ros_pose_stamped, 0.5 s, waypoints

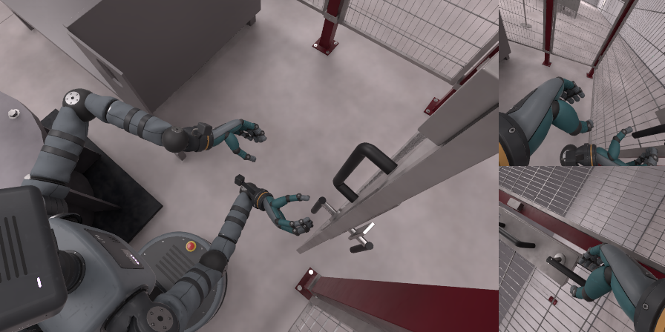R 488 -268 791, 62 -65 45, -78 -57 26, 52, tips 15 13 124, 21 80 126, 4 80 125, -12 81 122, -27 83 109. L 528 -65 852, 20 -79 -57, -95 -30 9, 52, tips 15 -13 124, 21 -80 125, 4 -80 126, -12 -81 122, -28 -83 110. Camera 293 -284 1576, 23 26 -94, 64 -77 -5
right_pose: {position: {x: 0.4882, y: -0.2678, z: 0.7913}, orientation: {x: 0.508, y: -0.134, z: 0.726, w: 0.444}}
right_gripper: {position: 0.0518}
right_thumb: {thumb_x: 0.0153, thumb_y: 0.0135, thumb_z: 0.1242}
right_index: {index_x: 0.0210, index_y: 0.0801, index_z: 0.1255}
right_middle: {middle_x: 0.0040, middle_y: 0.0803, middle_z: 0.1253}
right_ring: {ring_x: -0.0125, ring_y: 0.0813, ring_z: 0.1217}
right_little: {little_x: -0.0275, little_y: 0.0830, little_z: 0.1094}
left_pose: {position: {x: 0.5281, y: -0.0652, z: 0.8519}, orientation: {x: 0.728, y: -0.507, z: 0.347, w: 0.305}}
left_gripper: {position: 0.0520}
left_thumb: {thumb_x: 0.0148, thumb_y: -0.0131, thumb_z: 0.1243}
left_index: {index_x: 0.0208, index_y: -0.0803, index_z: 0.1252}
left_middle: {middle_x: 0.0039, middle_y: -0.0798, middle_z: 0.1257}
left_ring: {ring_x: -0.0122, ring_y: -0.0806, ring_z: 0.1218}
left_little: {little_x: -0.0277, little_y: -0.0826, little_z: 0.1095}

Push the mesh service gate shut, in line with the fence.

right_pose: {position: {x: 0.4986, y: -0.2774, z: 0.8072}, orientation: {x: 0.575, y: -0.273, z: 0.660, w: 0.399}}
right_gripper: {position: 0.0521}
right_thumb: {thumb_x: 0.0152, thumb_y: 0.0136, thumb_z: 0.1244}
right_index: {index_x: 0.0210, index_y: 0.0806, index_z: 0.1255}
right_ring: {ring_x: -0.0125, ring_y: 0.0820, ring_z: 0.1217}
right_little: {little_x: -0.0275, little_y: 0.0824, little_z: 0.1096}
left_pose: {position: {x: 0.5490, y: 0.0507, z: 0.8557}, orientation: {x: 0.725, y: -0.513, z: 0.342, w: 0.308}}
left_gripper: {position: 0.0517}
left_thumb: {thumb_x: 0.0151, thumb_y: -0.0133, thumb_z: 0.1244}
left_index: {index_x: 0.0208, index_y: -0.0805, index_z: 0.1252}
left_middle: {middle_x: 0.0039, middle_y: -0.0799, middle_z: 0.1257}
left_ring: {ring_x: -0.0121, ring_y: -0.0806, ring_z: 0.1210}
left_little: {little_x: -0.0273, little_y: -0.0834, little_z: 0.1095}
